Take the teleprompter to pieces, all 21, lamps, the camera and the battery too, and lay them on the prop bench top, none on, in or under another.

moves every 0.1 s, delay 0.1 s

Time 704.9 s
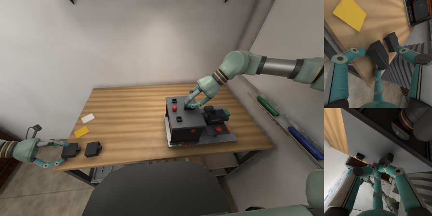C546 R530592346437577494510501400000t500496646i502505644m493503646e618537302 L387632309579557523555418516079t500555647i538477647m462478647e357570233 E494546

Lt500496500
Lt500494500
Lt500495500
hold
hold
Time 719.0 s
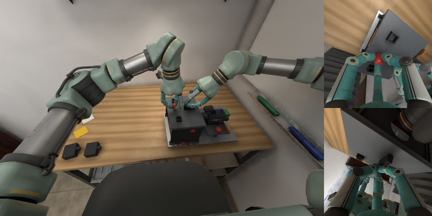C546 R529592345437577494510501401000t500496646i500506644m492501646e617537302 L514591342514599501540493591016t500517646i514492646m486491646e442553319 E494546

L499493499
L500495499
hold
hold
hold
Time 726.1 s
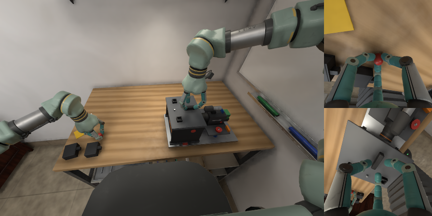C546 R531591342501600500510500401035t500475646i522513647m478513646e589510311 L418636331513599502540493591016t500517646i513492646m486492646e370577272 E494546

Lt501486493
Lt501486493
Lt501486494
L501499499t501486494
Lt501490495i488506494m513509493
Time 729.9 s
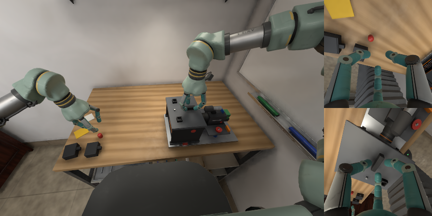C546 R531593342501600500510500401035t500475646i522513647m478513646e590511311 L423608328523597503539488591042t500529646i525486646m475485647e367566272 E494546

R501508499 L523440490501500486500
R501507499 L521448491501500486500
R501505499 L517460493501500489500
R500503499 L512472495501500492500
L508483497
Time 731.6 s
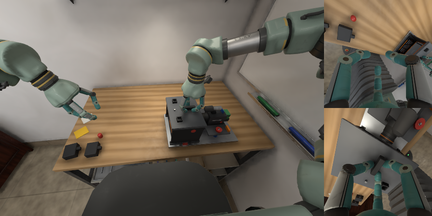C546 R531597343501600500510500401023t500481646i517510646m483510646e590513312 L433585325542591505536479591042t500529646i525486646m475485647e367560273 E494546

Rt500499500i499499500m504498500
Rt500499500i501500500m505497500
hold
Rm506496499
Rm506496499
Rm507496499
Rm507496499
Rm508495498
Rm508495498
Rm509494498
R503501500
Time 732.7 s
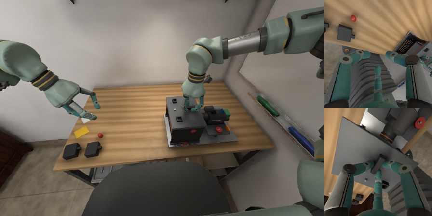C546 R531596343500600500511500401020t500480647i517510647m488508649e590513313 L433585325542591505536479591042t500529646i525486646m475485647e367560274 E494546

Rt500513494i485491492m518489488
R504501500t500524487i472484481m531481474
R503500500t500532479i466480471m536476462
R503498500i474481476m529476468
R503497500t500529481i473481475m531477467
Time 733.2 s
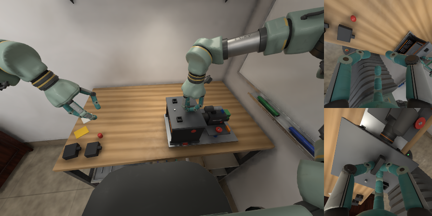C546 R531597342500600500511500401007t500484645i507507643m496507645e590513312 L433585325542591505536479591042t500529646i525486646m475485647e367560273 E494546

R503496500
R502496500
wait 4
R501495500
hold
hold
R501494500
R501493499
R501492499
R501491499
R501490499
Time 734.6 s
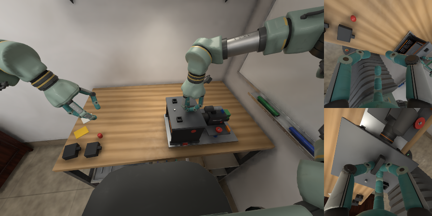C546 R531596342501600500510500401007t500484645i507507643m497507645e589513312 L433585325542591505536479591042t500529646i525486646m475485647e367560273 E494546

R502490499
R502494499
R502494500
hold
R501495500
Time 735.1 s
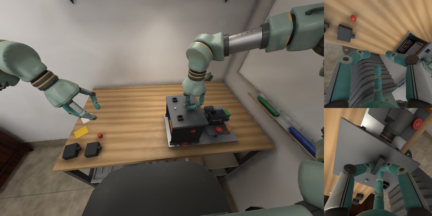C546 R531594343501600500510500401007t500484645i507507643m497507645e590511312 L433585325542591505536479591042t500529646i525486646m475485647e367560273 E494546

R500495499
R500494499
hold
R500496499
hold
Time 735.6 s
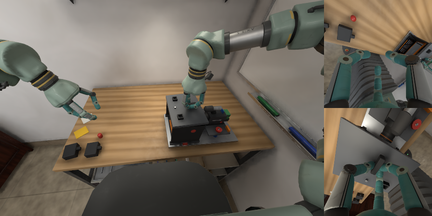C546 R531592343501600500510500401007t500484645i507507643m497507645e589511311 L433585325542591505536479591042t500529646i525486646m475485647e367560273 E494546

R501497499
hold
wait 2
R500497499
R500494500
R500489500500501500500
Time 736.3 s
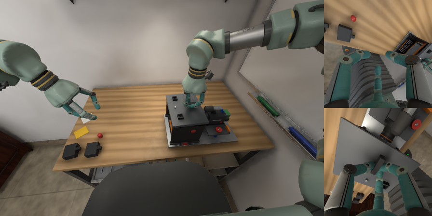C546 R531592343501600500510500401007t500484645i507507643m497507645e589510311 L433585325542591505536479591042t500529646i525486646m475485647e367560273 E494546

R501485501500503500500
R503482503500505501500
R505482507500508501500
R509485512500512501500
R511489516500516500500
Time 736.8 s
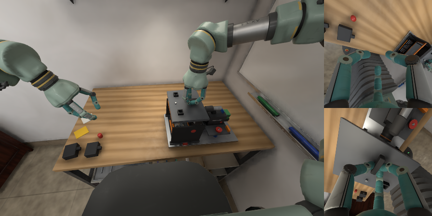C546 R531587344500600500505500400007t500484645i507507643m497507645e590508310 L433585325542591505536479591042t500529646i525486646m475485647e367560273 E494546

R513493519500519500500
R514495520501521500500
R515497521501523500500
R515498522501524500500
R514499524500524500500
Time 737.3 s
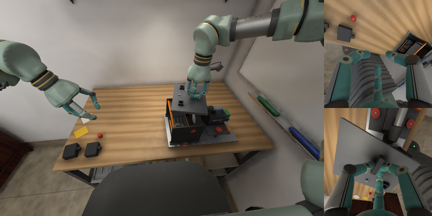C546 R536585352500600500478500402007t500484645i507507643m497507645e590508309 L433585325542591505536479591042t500529646i525486646m475485647e367560273 E494546

R514499525500524500500
R513500525500524500500
R513499524501523500500
R513500523501523500500e495513509
R514499523501524500500
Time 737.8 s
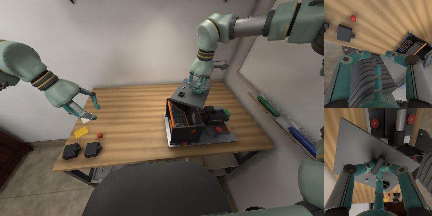C546 R541585362500600500448500414007t500484645i507507643m497507645e589511311 L433585325542591505536479591042t500529646i525486646m475485647e367560273 E494546

R515499524500524500500
R515499524500524500500
R515499523500524500500
R514499523501524500500
R514498522501524500500m529476468
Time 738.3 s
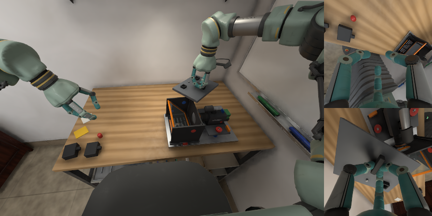C546 R546585372500600500424500435007t500484645i507507643m497507645e587514314 L433584325542591505536479591042t500529646i525486646m475485647e367560273 E494546

R515498522501524500500
R515499523501524500500
R514501524500524500500e486519514
R514504524500523500500
R514509523500521500500
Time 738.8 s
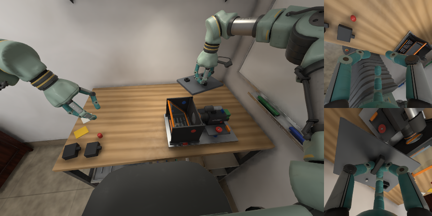C546 R551585381500600500407500463007t500484645i507507643m497507645e583518317 L433584325542591505536479591042t500529646i525486646m475485647e367560273 E494546

R515518522501519499500
R515528521501516499500
R514537518501513500500
R511544515501510500500
R507547509
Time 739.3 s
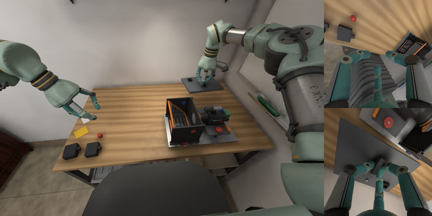C546 R557595390501600500401501485007t500484645i507507643m497507645e579528322 L433585325542591505536479591042t500529646i525486646m475485647e367560273 E494546

R504547504
R502545500
R502544498500501500500
R501544498
R501543498
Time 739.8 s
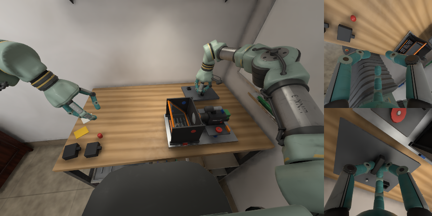C546 R558614392501600500401501489007t500484645i507507643m497507645e578539325 L433585324542591505536479591042t500529646i525486646m475485647e367560273 E494546

R500540498
R500535498
R500526497
R501516497
R501508497
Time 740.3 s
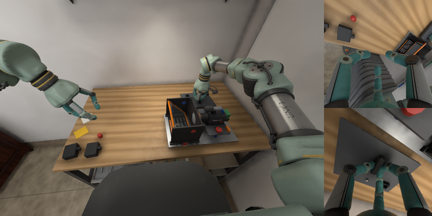C546 R558628392501600499401501490007t500484645i507507643m497507645e577549326 L433585324542591505536479591042t500529646i525486646m475485647e367560273 E494546

hold
hold
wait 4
R500498497
hold
hold
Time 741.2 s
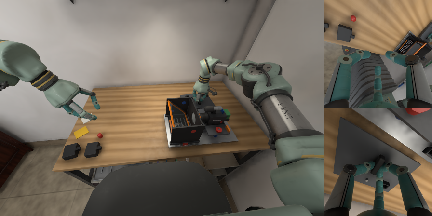C546 R558630392501600500401501490007t500484645i507507643m497507645e577551326 L433585324542591505536479591042t500529646i525486646m475485647e367560273 E494546

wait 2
R500499498
R501501498
R501504498
R500506499
R500506498
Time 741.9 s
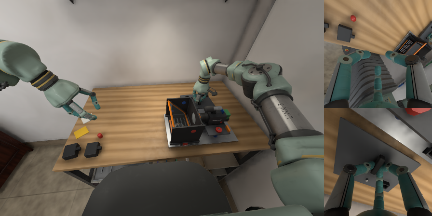C546 R558631392501600500401501490007t500484645i507507643m497507645e577551326 L433585324542591505536479591042t500529646i525486646m475485647e367560273 E494546

R500505498
R500503498
R501502498
R501501498
R501501498
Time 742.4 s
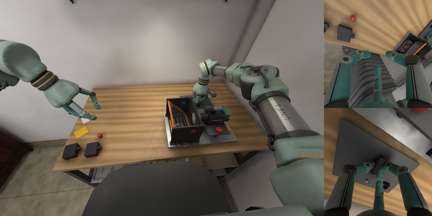C546 R558633392501600500401501490007t500484645i507507643m497507645e576553327 L433585324542591505536479591042t500529646i525486646m475485647e367560273 E494546

R501501498
R501502498
R500498498
hold
hold
Rm528475469
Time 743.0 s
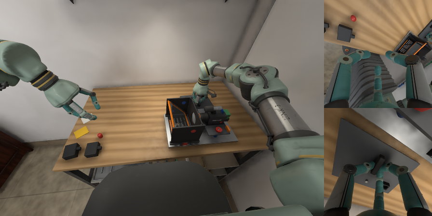C546 R558634392501600500401501490007t500484645i507507643m497507645e576553327 L433585325542591505536479591042t500529646i525486646m475485647e367560273 E494546

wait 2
R501499497t500519490i483488487m520485484
Rt500503499i497498499m504497498
Rt500499500i501500500m499500500
Rt500498500i502501500m498501500
Rt500497499i503501499m497501499
R501499498t500494500i506502501m492503500
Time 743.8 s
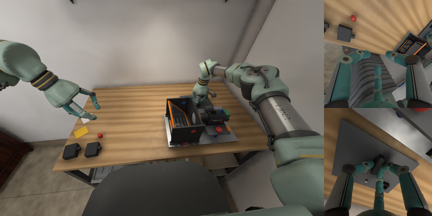C546 R558633392501600500401501490012t500480646i509509643m495509646e577553327 L433585325542591505536479591042t500529646i525486646m475485647e367560273 E494546

Rt500488500i512505502m481507500
Rt500492501i512505503m482506501
Rt500498501i509503502m488503501
hold
Ri503501501
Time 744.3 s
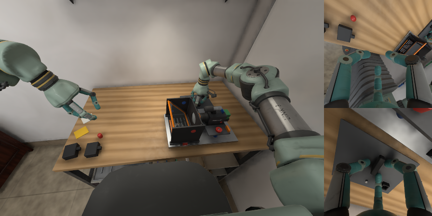C546 R558634392501600500401501490039t500471647i522513646m476514646e577553327 L433585325542591505536479591042t500529646i525486646m475485647e367560273 E494546

hold
R501497498
R501494498
R501489498
R501483498
R501480497
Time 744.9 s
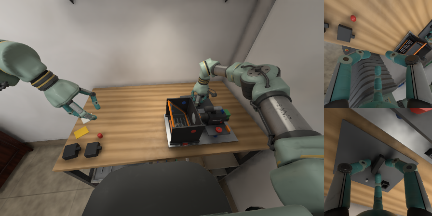C546 R558632392501600500401501490040t500472647i524514647m476514647e577552326 L433585325542591505536479591042t500529646i525486646m475485647e367560273 E494546

R501479497
R501480497
R501482498
R501486498
hold
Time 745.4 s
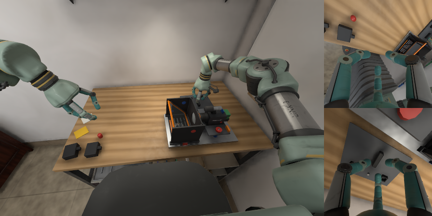C546 R558625392501600500401501490040t500472647i524514647m476514647e578547326 L433585325542591505536479591042t500529646i525486646m475485647e367560273 E494546

hold
hold
hold
R501495498 L503499499501501500500t500499500i498501500m502502500
R501490498500499500500 L507499500502503499500t500495499i494503498m506504498
R502480497500498500500 L515500502505506498500t500498499i498501499m503502499
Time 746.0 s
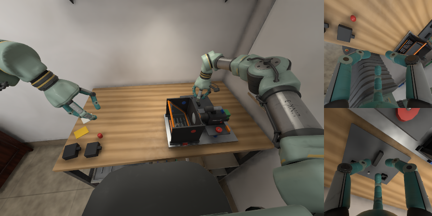C546 R559623392501600500401501490040t500472647i524514647m476514647e579546326 L433585325542591505536479591040t500528646i524486646m476486647e367560273 E494546

R504470496500496500500 L523500503507509497500t500501500i501499500m499499500
R506461494500494500500 L530500505509513496500m497498501
R508456492500492500500 L534499506511515496500i502499501
R510457491500490500500 L537500508513517495500
R510461491500487500500 L538500510513518495500
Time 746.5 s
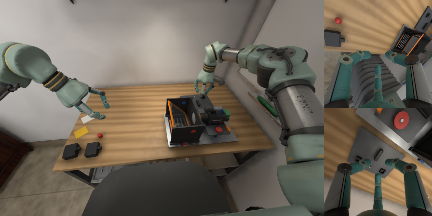C546 R560611390501600500401501483040t500472647i524514647m476514647e581539324 L442585327546588508547468582039t500528646i524486646m476486646e370563277 E494546

R511469490500484500500 L540500511514518495500
R511476489500481500500 L541501510514518495500
R511482487500480500500 L541502509514518494500
R512485486500479500500 L541502508514519494500
R512486486500478500500 L541501508514519494500
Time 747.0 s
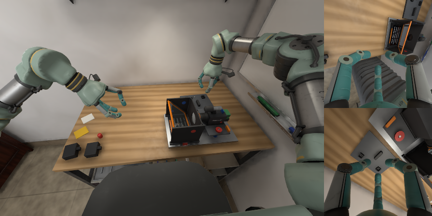C546 R564600387501600500408501461040t500472647i524514647m476514647e587531320 L458586331555583511562451561040t500528646i524486646m476486646e376567284 E494546

R512486486500478500500 L541500508514518494500
R512487487500477500500 L541501509513518495500
R512488487499478500500 L540503510513518495500
R512489487499478500500 L540503510513518495500
R512490487499478500500 L540502510513517494500
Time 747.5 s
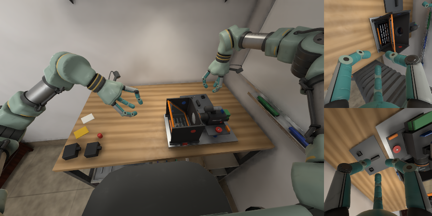C546 R569596382501600500423501436040t500472647i524514647m476514647e593527316 L474587335563577510570438534040t500528646i524486646m476486646e384572292 E494546

R511489487500478500500 L540503509512516495500
R511489487500477500500 L539504507511514495500
R511488488500478500500 L537509506508511497500
R512488488500478500500 L534512505506507498500
R512488488500478500500e511499493 L532516504e526516512
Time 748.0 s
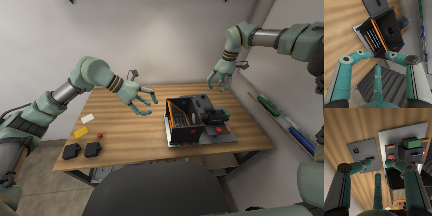C546 R574592378501600500446501416040t500472647i524514647m476514647e598524312 L489589338569572508571430511040t500528646i524486646m476486646e394576299 E494546

R511488488500478500500 L531517503
R510489488500480500500 L529517502
R509491490500483500500 L525515501
R506493492500488500500 L518512501
R504494494500492500500 L511507500
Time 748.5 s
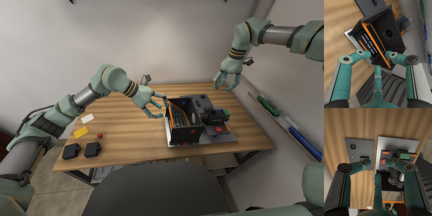C546 R578589374500600501470501404040t500472647i524514647m476514647e603523308 L500596340570571508571430508040t500528646i524486646m476486646e403581303 E494546

L505503500
L502501499500500499500
R500498498500499500500
hold
hold
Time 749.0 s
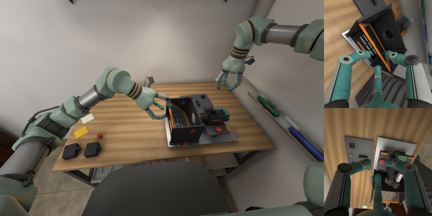C546 R579588373500600500476500403040t500472647i524514647m476514647e604522307 L503598340570571508570429508040t500528646i524486646m476486646e405582304 E494546

hold
hold
hold
R498498499 L498498499
R497498499 L497499499
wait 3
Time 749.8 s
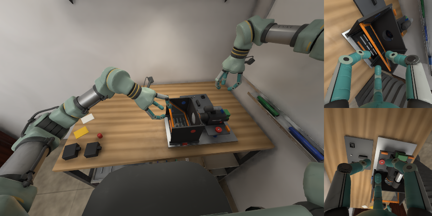C546 R579588373500600500476500403040t500472647i524514647m476514647e604522307 L502598340570571508570429508040t500528646i524486646m476486646e405583303 E494546

L499498498
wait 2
L500499499i499500500m501501500
L501501500t500496499i494504498m506504498
L503503500t500498500i498501500m502501500
L505505499t500497500i496502499m504502499
L506506499t500492498i490506496m511506496
